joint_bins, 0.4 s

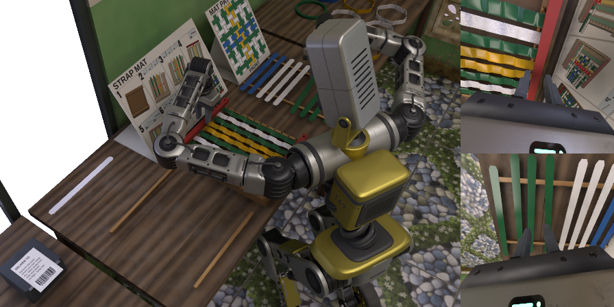R joints 98 45 -82 99 -82 103 -79, 446 -198 101, -1 0 -100, 71 70 0, 25. L joints 92 49 -77 96 92 -103 -14, 464 241 79, 0 0 -100, 88 47 0, 28. Torso joints 236. Base. Camera -579 691 1206, 58 -30 -76, -47 -89 0

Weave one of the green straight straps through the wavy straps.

128 128 128 128 128 128 128 58 130 164 137 147 136 118 113 65 128 128 128 128
